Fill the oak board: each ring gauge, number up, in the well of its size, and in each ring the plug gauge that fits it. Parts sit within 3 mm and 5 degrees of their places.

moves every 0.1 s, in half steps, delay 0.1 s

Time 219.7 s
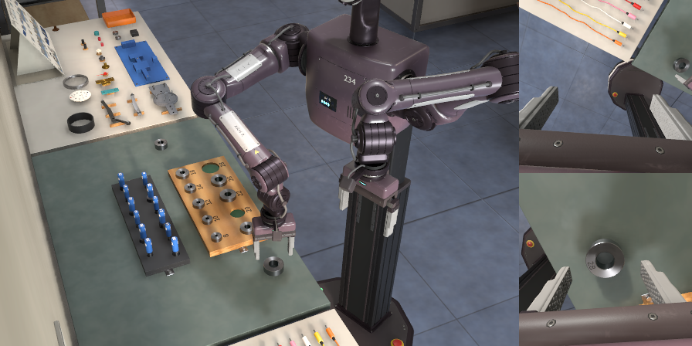C538 R506826572500600500401500484082e465730627 L554739511500600500430500572110e623667539

R501522502500500500494
R503546501
R501550504
R501540504498500501491
R499526504
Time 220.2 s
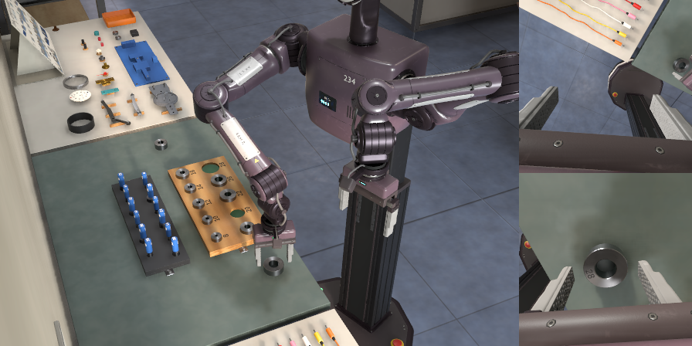C538 R506834572500600501401500484076e466735626 L554739511500600500430500572110e624667539

R499514503
R501506502
hold
hold
R499498503500500500460
R499498504500500500460
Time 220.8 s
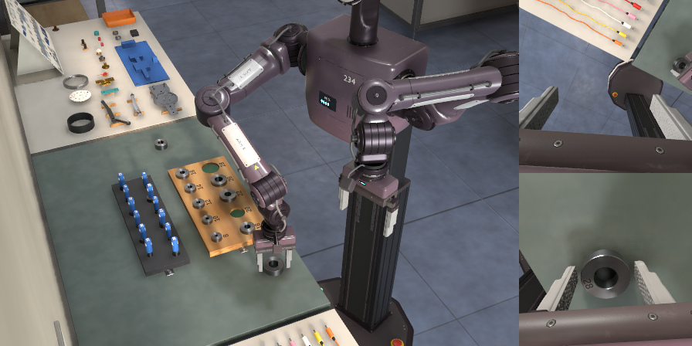C538 R507839572500600500401500484068e467737626 L554739511500600500430500572110e624667539

R499498504500500500460
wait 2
R501498502500500500460
R501498502500500500490
R501498502498500501490
R501498502498500501490
